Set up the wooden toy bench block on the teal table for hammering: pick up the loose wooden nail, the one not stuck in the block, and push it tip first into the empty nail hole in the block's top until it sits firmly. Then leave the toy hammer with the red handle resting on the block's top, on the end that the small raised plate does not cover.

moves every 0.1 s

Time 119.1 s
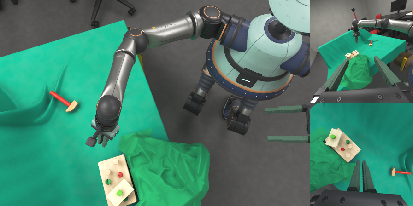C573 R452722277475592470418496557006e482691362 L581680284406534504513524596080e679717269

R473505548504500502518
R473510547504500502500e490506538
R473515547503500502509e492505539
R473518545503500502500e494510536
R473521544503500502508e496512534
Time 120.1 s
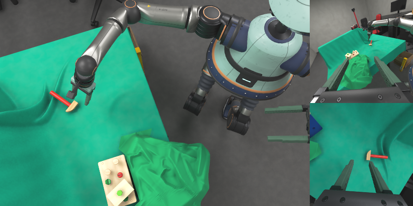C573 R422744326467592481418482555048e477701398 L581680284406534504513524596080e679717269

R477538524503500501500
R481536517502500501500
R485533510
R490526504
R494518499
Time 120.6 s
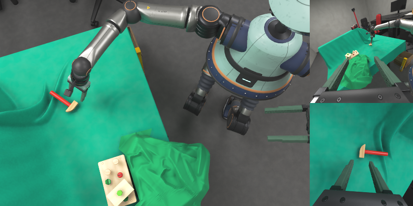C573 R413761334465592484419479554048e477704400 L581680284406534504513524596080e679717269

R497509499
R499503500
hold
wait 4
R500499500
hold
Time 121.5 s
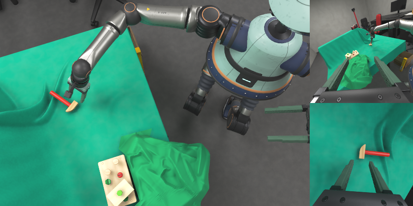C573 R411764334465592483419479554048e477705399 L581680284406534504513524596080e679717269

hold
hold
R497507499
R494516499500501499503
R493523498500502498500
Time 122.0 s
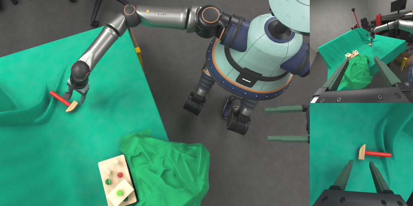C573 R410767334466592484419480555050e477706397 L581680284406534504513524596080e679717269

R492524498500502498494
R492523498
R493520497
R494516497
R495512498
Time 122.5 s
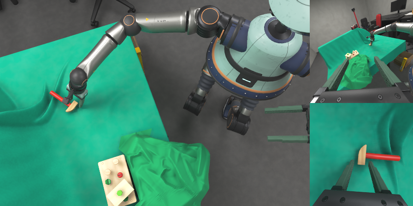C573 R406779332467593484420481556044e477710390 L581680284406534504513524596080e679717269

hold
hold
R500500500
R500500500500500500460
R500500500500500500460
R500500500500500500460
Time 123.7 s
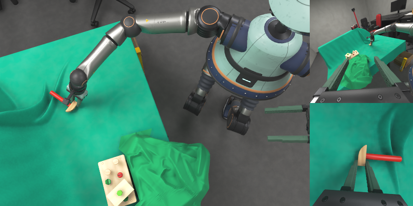C573 R405780332467593485420481556022e477710389 L581680284406534504513524596080e679717269

R501477499
R503465496
R505458494e499484502 Le500499500
R508454490
R512453486
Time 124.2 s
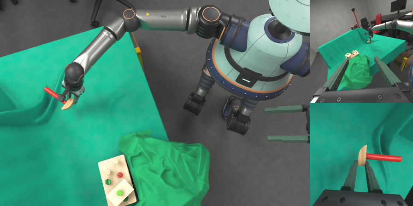C573 R408759329467593484420481556022e476704391 L581680284406534504513524596080e679717269

R516456481500498499500
R520458476500496498500
R524463473499495497500
R527466469499495497500
R528471467499495497500
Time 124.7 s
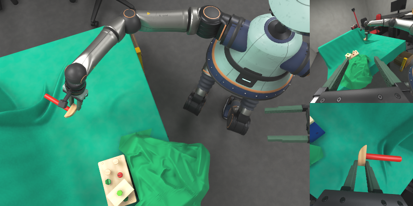C573 R421738314472594480415485550022e477698384 L581680284406534504513524596080e679717269

R530474465499495497500
R532479464498494497500
R532482463498494498500
R533486462498495498500
R534489461498495497500e507490475
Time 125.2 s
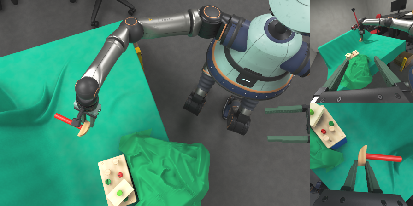C573 R439728294479595475409491541022e479693372 L581680284406534504513524596080e679717269

R535492461498494497500
R535495461498494498500
R536499460498494497500
R534502460498494497500
R534505461497493497500
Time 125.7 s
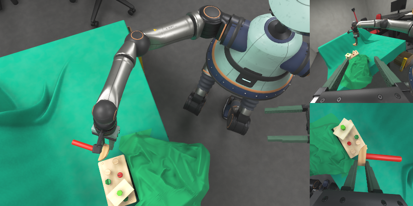C573 R458727273488595470405497531022e485690357 L581680284406534504513524596080e679717269

R532508464497494498500
R526511470498496499500
R522513475499497499500
R515512483
R510510489
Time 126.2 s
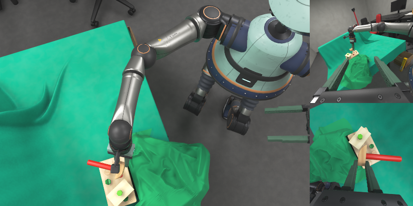C573 R470732259492594467403500525022e490692346 L581680284406534504513524596080e679717269

R504506495
R501502498
hold
hold
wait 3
R501507501500500499500
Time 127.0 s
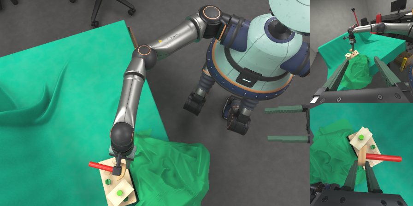C573 R470734258492594467403500525022e491693345 L581680284406534504513524596080e679717269

R502514502499499497500
R502517502
R501515501500500499500
R502514500500502500500
R503514501500503500500
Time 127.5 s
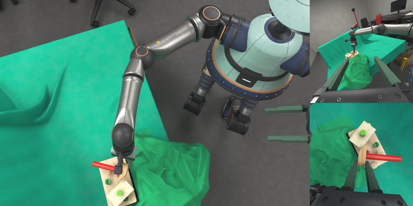C573 R472742259494594467403503526022e489697347 L581680284406534504513524596080e679717269

R503514502500503500500
R504513502500502500500
R506513503500500500500
R506513504500497500500
R504513503500497500500
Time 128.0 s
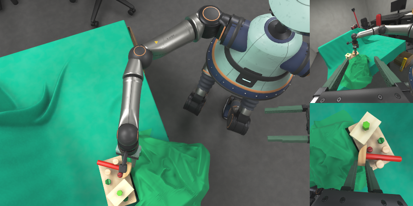C573 R474750260494594467403503526022e487701350 L581680284406534504513524596080e679717269

R503512502500498500500
R502508501
R500502500500499500500
R500501500
hold
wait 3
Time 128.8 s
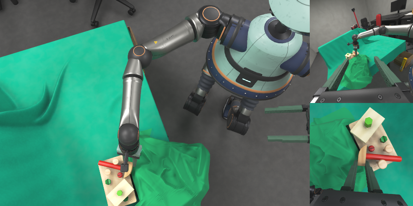C573 R474752260494594467403503524022e486702351 L581680284406534504513524596080e679717269

R500501500500500500514
R500501500500500500510
hold
hold
hold
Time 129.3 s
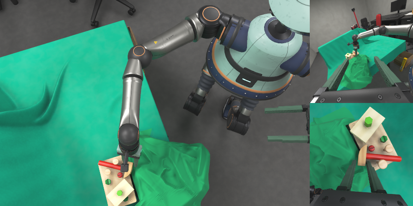C573 R474752261494594467403503524032e486702351 L581680284406534504513524596080e679717269

R500493502
R501482506
R502469509
R502462512500500500511
R502462511
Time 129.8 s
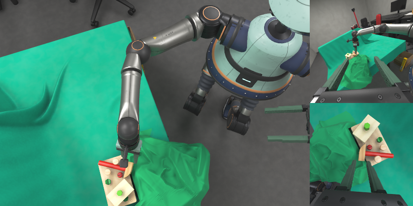C573 R475741264494594466403503524035e485698354 L581680284406534504513524596080e679717269

R501464509501500500513
R500473505
R501480503
R501490502
R500496501
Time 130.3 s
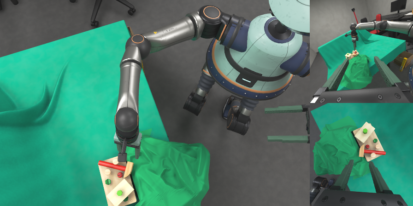C573 R476727267494594467403502524048e485692355 L581680284406534504513524596080e679717269

hold
hold
hold
hold
hold
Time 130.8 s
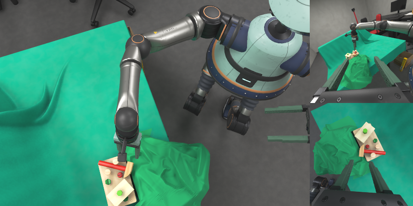C573 R476727267494594467403502524048e485692355 L581680284406534504513524596080e679717269

hold
hold
hold
hold
hold
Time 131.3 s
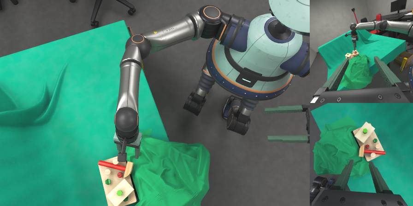C573 R476727267494594467403502524048e485692355 L581680284406534504513524596080e679717269

done
